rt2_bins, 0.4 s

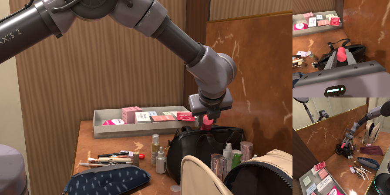R 668 208 185, 27 69 -68, 96 -17 20, 33. Camera 325 -524 443, 19 95 -23, 98 -20 0

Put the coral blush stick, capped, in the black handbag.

0 127 139 117 128 128 128 200
